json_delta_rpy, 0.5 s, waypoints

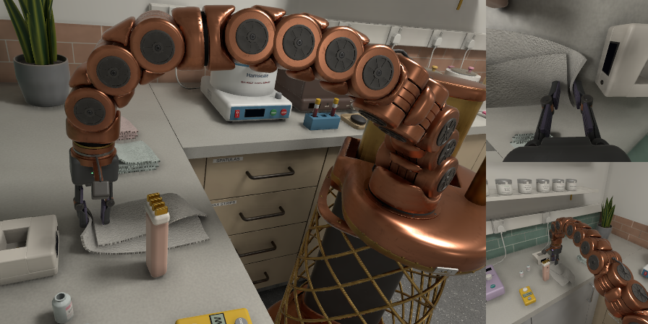R 477 -541 36, 5 -5 -100, 76 -64 7, 25. Camera 862 -147 472, -83 -27 -49, -38 92 13

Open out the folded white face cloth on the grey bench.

{"arm": {"position": {"x": -7.5, "y": 6.3, "z": 46.4}, "rotation": {"roll": 0.5, "pitch": 0.1, "yaw": -0.2}, "grip": 0.29}}
